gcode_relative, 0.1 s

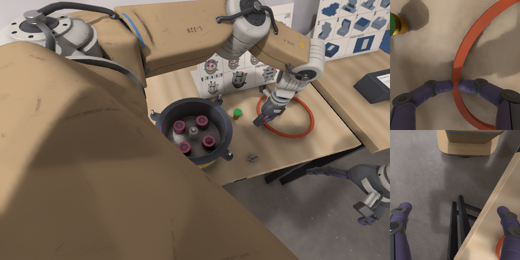R 398 -94 128, 0 0 -100, 0 100 0, 126, tips 0 -74 146, 0 74 147. L 487 194 19, 1 0 -100, 99 -14 1, 5, tips 0 12 129, 0 -10 130. Base. Head 55 60. Camera 60 55 588, 28 41 -87, 82 -57 0

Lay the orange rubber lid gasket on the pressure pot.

T2 G91 G1 X0.0 Y0.0 Z0.0 A0.0 B0.0 C0.0 S0.0
